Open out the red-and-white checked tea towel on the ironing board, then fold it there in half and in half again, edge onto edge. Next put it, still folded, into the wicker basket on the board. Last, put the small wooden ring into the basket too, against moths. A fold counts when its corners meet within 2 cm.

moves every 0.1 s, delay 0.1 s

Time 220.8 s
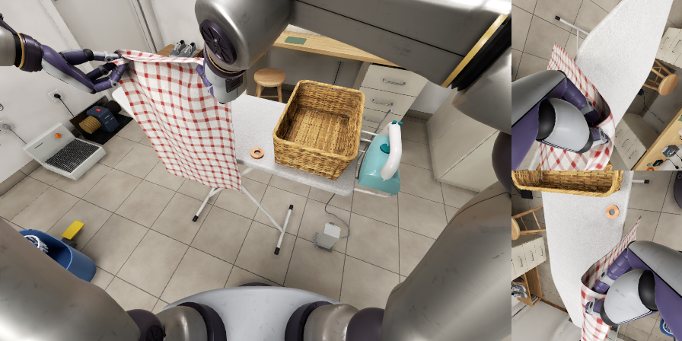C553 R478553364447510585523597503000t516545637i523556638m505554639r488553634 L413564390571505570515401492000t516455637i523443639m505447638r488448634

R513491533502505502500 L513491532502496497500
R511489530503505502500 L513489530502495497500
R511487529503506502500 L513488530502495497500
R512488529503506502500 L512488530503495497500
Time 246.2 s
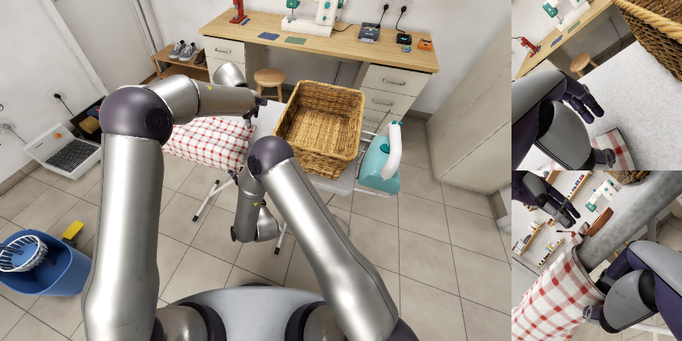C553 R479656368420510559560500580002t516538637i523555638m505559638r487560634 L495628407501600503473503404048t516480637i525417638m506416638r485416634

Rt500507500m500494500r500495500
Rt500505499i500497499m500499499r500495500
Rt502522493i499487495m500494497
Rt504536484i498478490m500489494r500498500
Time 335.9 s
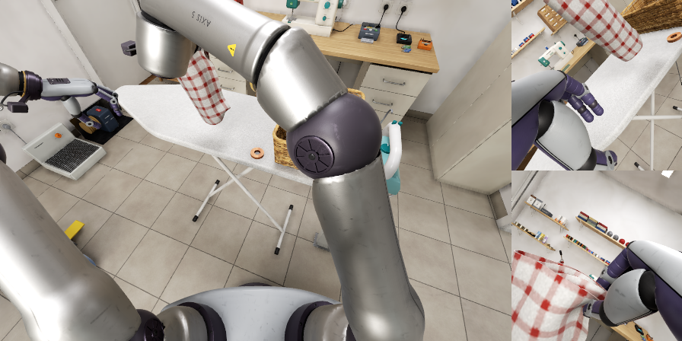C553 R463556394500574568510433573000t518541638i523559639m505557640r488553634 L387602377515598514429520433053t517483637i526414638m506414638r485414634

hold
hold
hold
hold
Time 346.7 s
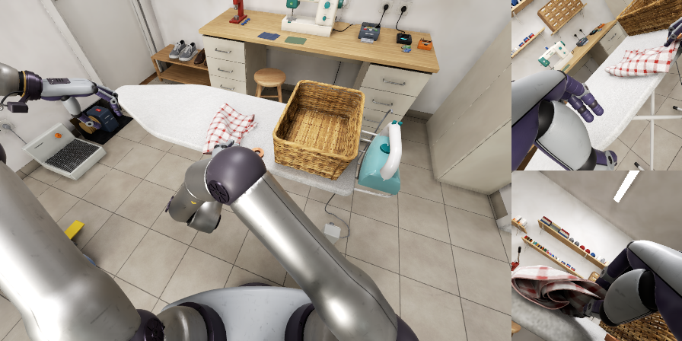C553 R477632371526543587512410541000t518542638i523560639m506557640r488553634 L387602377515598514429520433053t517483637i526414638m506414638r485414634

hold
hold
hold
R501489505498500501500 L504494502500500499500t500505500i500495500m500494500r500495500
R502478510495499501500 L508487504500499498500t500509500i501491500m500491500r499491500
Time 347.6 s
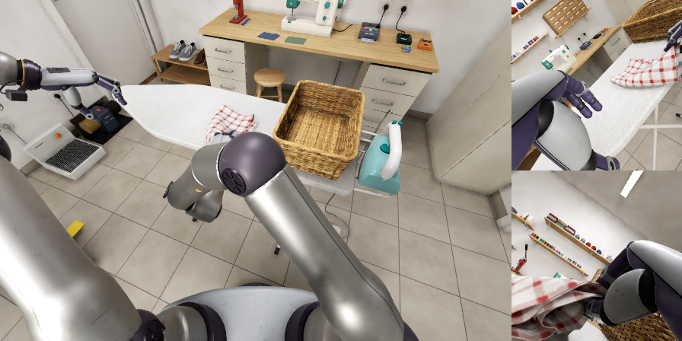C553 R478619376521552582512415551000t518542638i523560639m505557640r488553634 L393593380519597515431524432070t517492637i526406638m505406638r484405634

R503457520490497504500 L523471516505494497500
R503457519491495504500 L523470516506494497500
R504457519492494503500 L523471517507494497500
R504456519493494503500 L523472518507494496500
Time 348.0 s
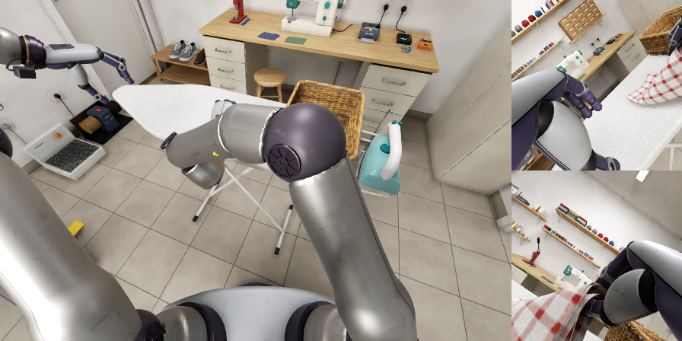C553 R479601385514565575514424563000t518542638i523559639m506557640r488553634 L403580387522595523438532428070t517492637i526406638m506405638r484405634

R503456514493495503500 L523475517506494496500
R501456509492497503500 L521479517505495495500
R500456505492498503500 L520483516505495495500
R499457503493497502500 L519486516505495495500
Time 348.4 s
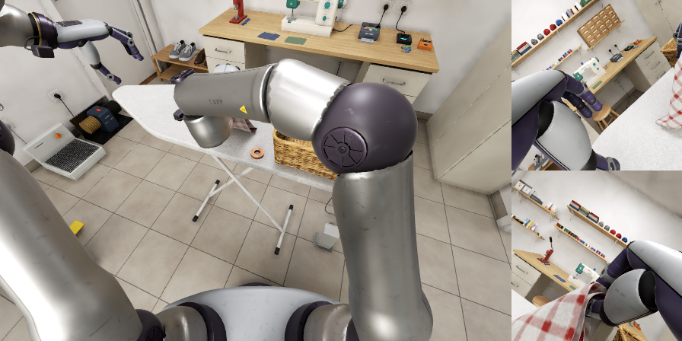C553 R480582390507573568513432572000t518542638i523559639m506557640r488553634 L413570395525591533446541426070t517492637i526406638m506405638r484405634

R499458501493495502500 L520486515504496495500
R500459502494494503500 L518487515504496495500
R500464501496494502500 L515489513504496496500
R500474501497495501500 L511492510503497497500
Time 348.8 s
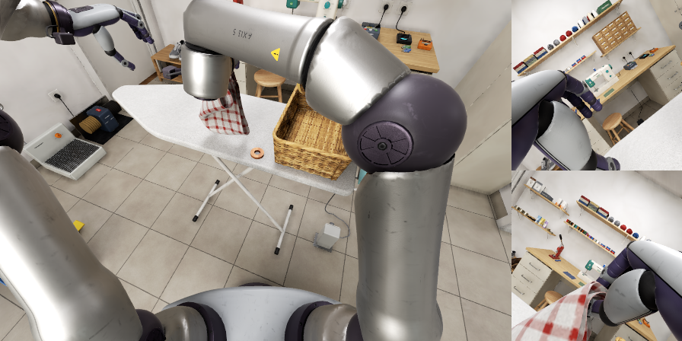C553 R479565390500580561510440579000t518542638i523559639m506557640r488553634 L421564402529587540454549426070t517492637i526406638m506405638r484405634

R500486501499497501500 L506496506
R500495500
L500500500
R500500500
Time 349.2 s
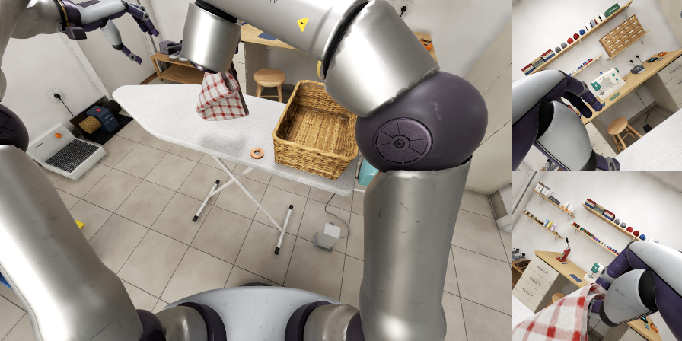C553 R479560390497581559508441580000t518542638i523559639m506557640r488553634 L424562404530586542457551426070t517492637i526406638m505405638r484405634

hold
hold
hold
hold
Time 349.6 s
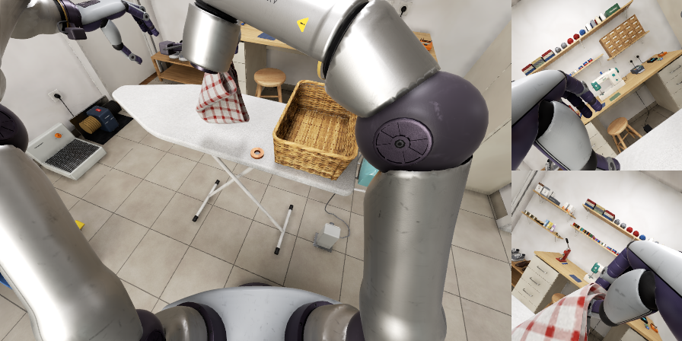C553 R479560390497580559508441580000t518542638i523559639m506557640r488553634 L424562404530586542457551426070t517492637i526406638m505405638r484405634

hold
hold
hold
hold
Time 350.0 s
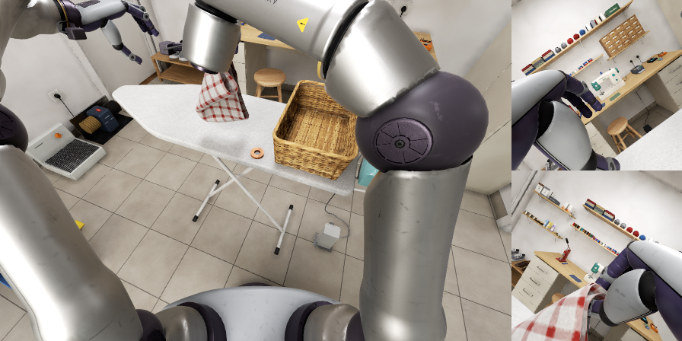C553 R479560390497580559508441580000t518542638i523559639m505557640r488553634 L424562404530586542457551426070t517492637i526406638m505405638r484405634

hold
hold
hold
hold
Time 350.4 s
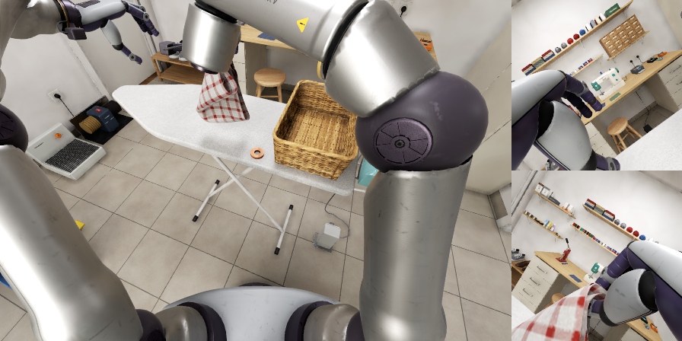C553 R479560390497580559508441580000t518542638i523559639m505557640r488553634 L424562404530586542457551426070t517492637i526406638m505405638r484405634

hold
hold
hold
hold
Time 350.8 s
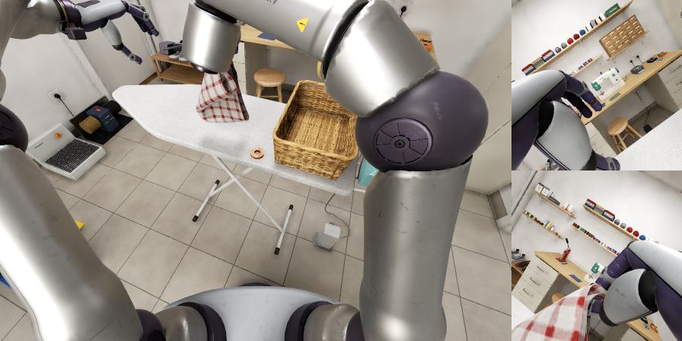C553 R479560390497580559508441580000t518542638i523559639m506557640r488553634 L424562404530586542457551426070t517492637i526406638m505405638r484405634

hold
hold
hold
hold
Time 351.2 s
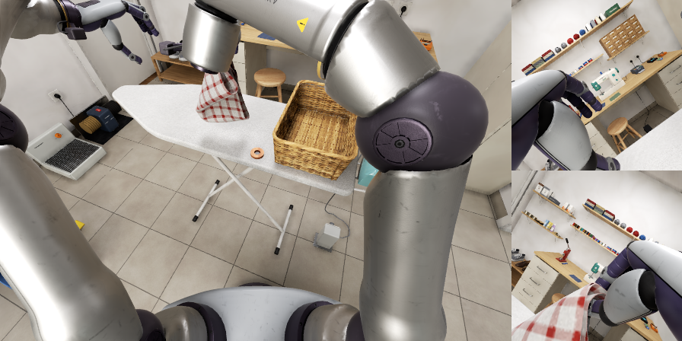C553 R479560390497580559508441580000t518542638i523559639m505557640r488553634 L424562404530586542457551426070t517492637i526406638m506405638r484405634

hold
hold
hold
hold
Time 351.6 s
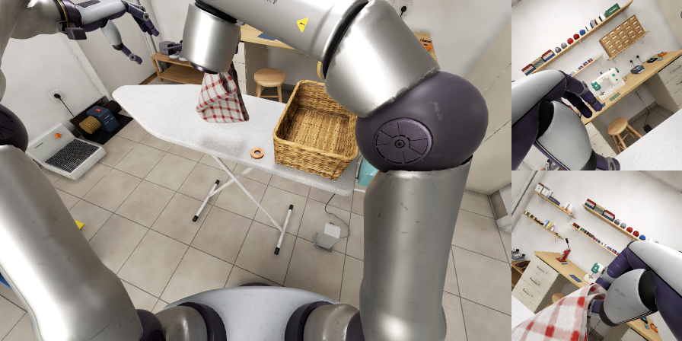C553 R479560390497580559508441580000t518542638i523559639m505557640r488553634 L424562404530586542457551426070t517492637i526406638m505405638r484405634

hold
hold
hold
hold
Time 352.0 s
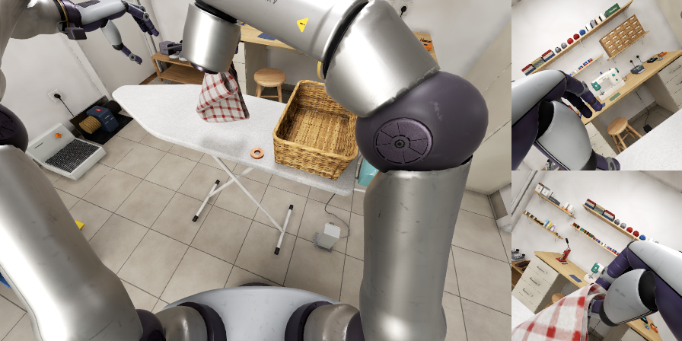C553 R479560390497580559508441580000t518542638i523559639m505557640r488553634 L424562404530586542457551426070t517492637i526406638m506405638r484405634

hold
hold
hold
hold
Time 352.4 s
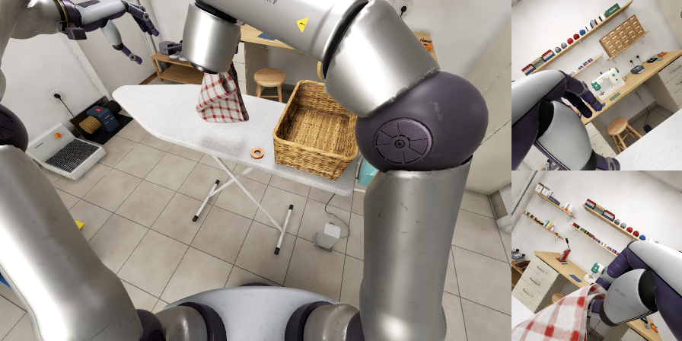C553 R479560390497580559508441580000t518542638i523559639m505557640r488553634 L424562404530586542457551426070t517492637i526406638m505405638r484405634

hold
hold
hold
hold
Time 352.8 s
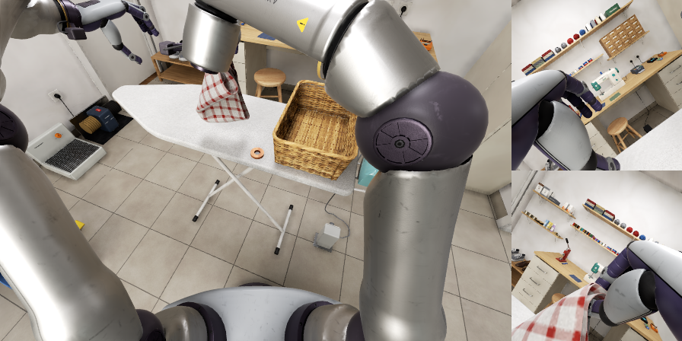C553 R479560390497580559508441580000t518542638i523559639m506557640r488553634 L424562404530586542457551426070t517492637i526406638m506405638r484405634

hold
hold
hold
hold
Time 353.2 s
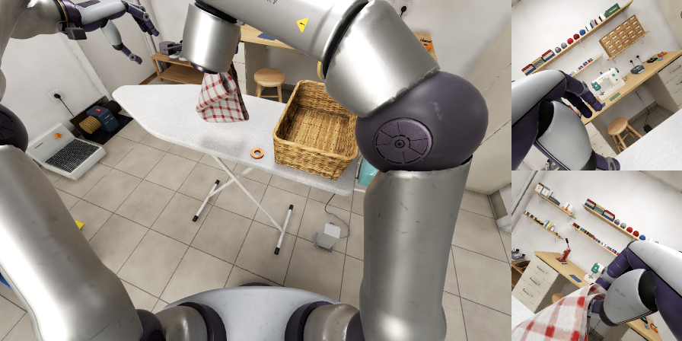C553 R479560390497580559508441580000t518542638i523559639m506557640r488553634 L424562404530586542457551426070t517492637i526406638m506405638r484405634

R501498498500500497500
R503495496500501493500
R504493494500501490500
R505493494499501488500
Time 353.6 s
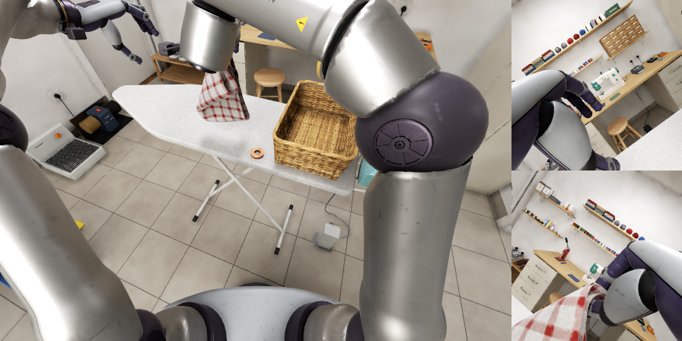C553 R480558389503580559505440580000t518542638i523559639m506557640r488553634 L424562404530586542457551426070t517492637i526406638m506405638r484405634

R505492494499502488500
R505492494500502488500
R505492493499502488500
R505492493499503488500
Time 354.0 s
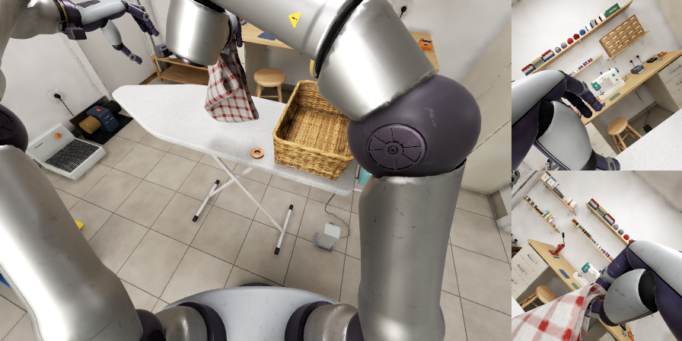C553 R483555387519579559496441581000t518542638i523560639m506557640r488553634 L424562404530586542457551426070t517492637i526406638m505405638r484405634

R505492493499503488500
R505492493498503488500
R506492494498503488500
R506492494498503488500
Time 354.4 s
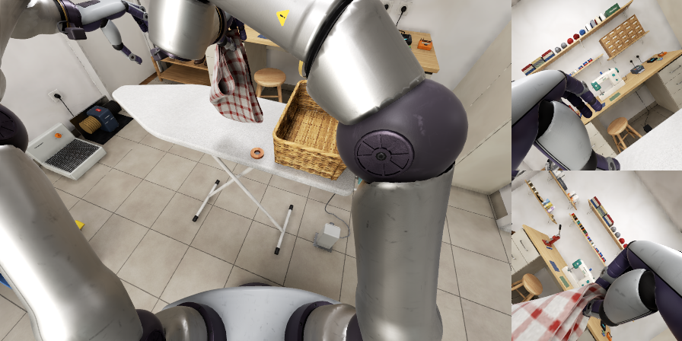C553 R486551383535575555489445583000t519542638i523560639m506557640r488553634 L424562404530586542457551426070t517492637i526406638m506405638r484405634

R506491493497503488500
R505491493496504489500
R505493494497504491500
R505494495498503492500
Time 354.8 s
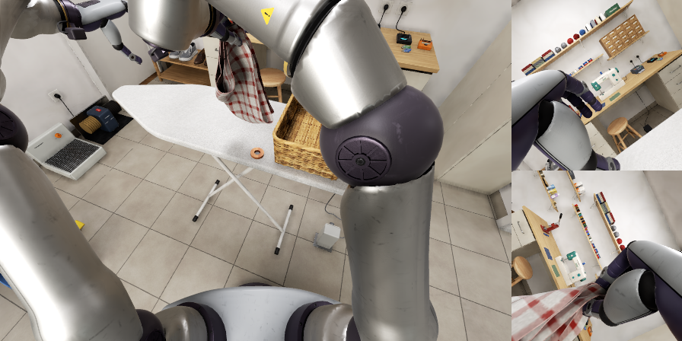C553 R489547380550571550484451586000t519542638i523560639m505557640r488553634 L424562404530586542457551426070t517492637i526406638m505405638r484405634

hold
hold
R500500500
hold
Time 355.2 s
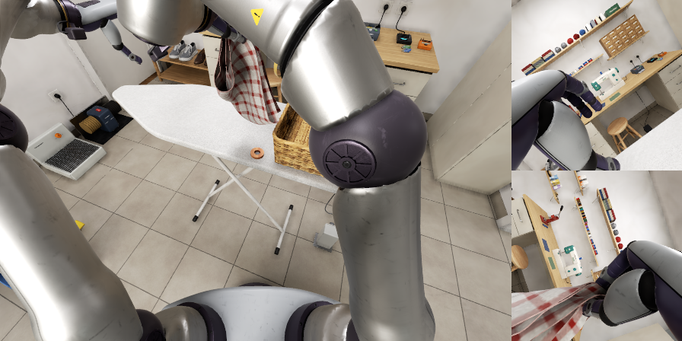C553 R490546379555568548483453586000t519542638i523560639m506557640r488553634 L424562404530586542457551426070t517492637i526406638m506405638r484405634

hold
hold
hold
hold
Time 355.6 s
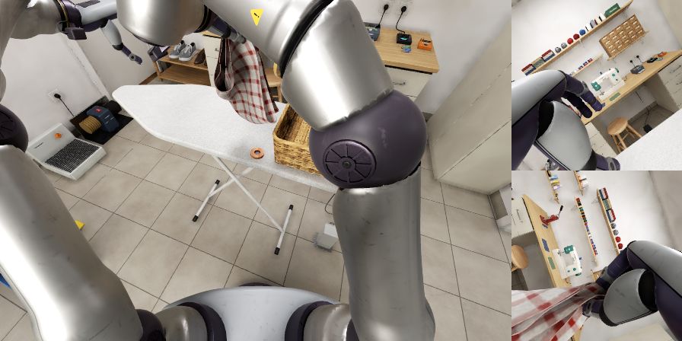C553 R490546379555568548483453586000t519542638i523560639m506557640r488553634 L424562404530586542457551426070t517492637i526406638m506405638r484405634

hold
hold
hold
hold
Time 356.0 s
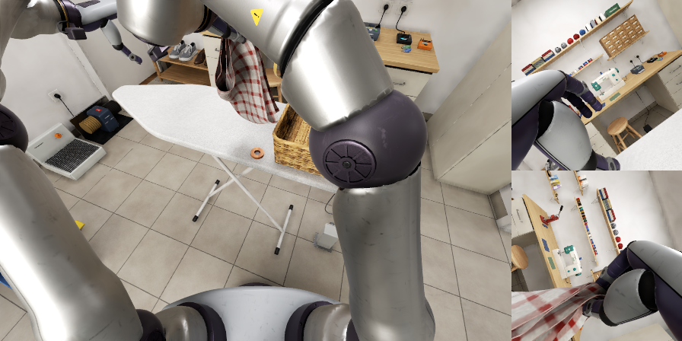C553 R490546379555568548483453586000t519542638i523560639m505557640r488553634 L424562404530586542457551426070t517492637i526406638m505405638r484405634

hold
hold
hold
hold
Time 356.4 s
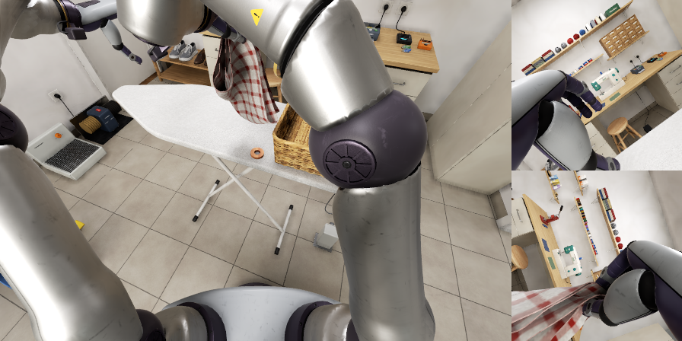C553 R490546379555568548483453586000t519542638i523560639m506557640r488553634 L424562404530586542457551426070t517492637i526406638m505405638r484405634

hold
hold
hold
hold
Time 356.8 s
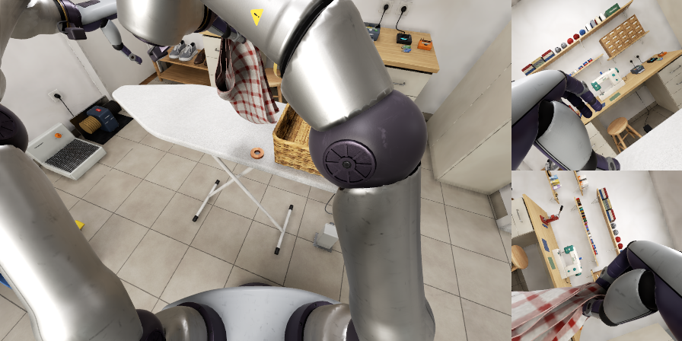C553 R490546379555568548483453586000t519542638i523560639m505557640r488553634 L424562404530586542457551426070t517492637i526406638m505405638r484405634

hold
hold
hold
hold
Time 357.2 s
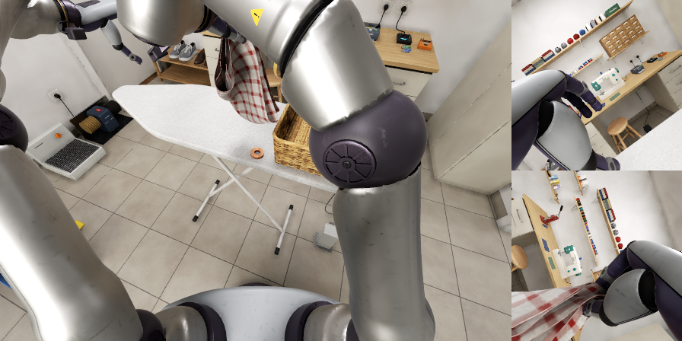C553 R490546379555568548483453586000t519542638i523560639m505557640r488553634 L424562404530586542457551426070t517492637i526406638m506405638r484405634

hold
hold
hold
hold
L502501496498497497500t500501500i500498500m500498500r500498500
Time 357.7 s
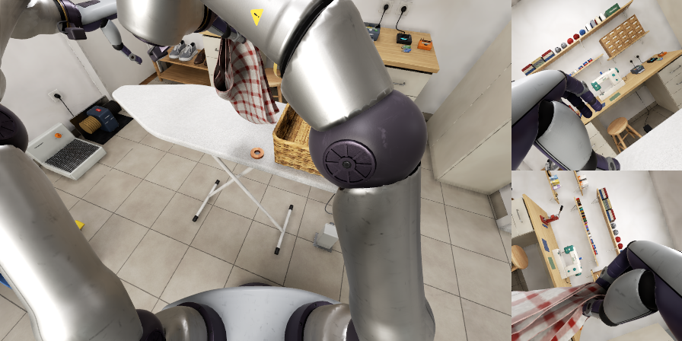C553 R490546379555568548483453586000t519542638i523560639m506557640r488553634 L424562404530586542457551426070t517492637i526406638m506405638r484405634

L504502491497495494500t500507500i501493500m500492500r499493500
L506503486496493491500t500512500i501488500m500487500r499488500
L507505484495491489500t500513500i501488500m500488500r499488500
L509504482495489488500
